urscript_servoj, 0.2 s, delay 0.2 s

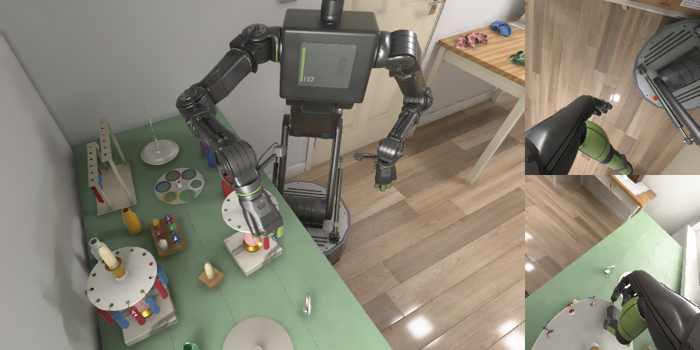R joints 77 28 -68 70 79 -77 -4, 585 -123 964, -21 -10 -97, 70 68 -22, 3, tips 18 33 106, 19 58 108, 7 45 63, -10 43 56, -22 42 51. L joints -32 31 -13 126 15 -103 33, 85 268 698, -78 7 -62, -62 -19 76, 96, tips 15 12 123, 21 -106 124, 4 -106 125, -13 -107 122, -28 -104 102. Torso joints 427. Base. Camera 1026 -65 1630, -68 -10 -73, -13 99 -1
servoj([1.3470, 0.4822, -1.1887, 1.2180, 1.3865, -1.3392, -0.0741]) # right
rq_move(246) # right
set_thumb([0.018, 0.033, 0.106]) # right
set_index([0.019, 0.058, 0.108]) # right
set_middle([0.007, 0.045, 0.063]) # right
set_ring([-0.010, 0.043, 0.056]) # right
set_little([-0.022, 0.042, 0.051]) # right
servoj([-0.5648, 0.5442, -0.2345, 2.2004, 0.2697, -1.7960, 0.5785]) # left
rq_move(0) # left
set_thumb([0.015, 0.012, 0.123]) # left
set_index([0.021, -0.106, 0.124]) # left
set_middle([0.004, -0.106, 0.125]) # left
set_ring([-0.013, -0.107, 0.122]) # left
set_little([-0.028, -0.104, 0.102]) # left
set_torso([0.427])
set_base([0.000, 0.000, 0.0000])

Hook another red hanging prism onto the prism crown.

servoj([1.3444, 0.4822, -1.1902, 1.2182, 1.3859, -1.3386, -0.0740]) # right
rq_move(231) # right
set_thumb([0.018, 0.028, 0.109]) # right
set_index([0.018, 0.063, 0.108]) # right
set_middle([0.007, 0.044, 0.063]) # right
set_ring([-0.010, 0.042, 0.056]) # right
set_little([-0.021, 0.042, 0.051]) # right
set_base([0.000, 0.000, 0.0006])
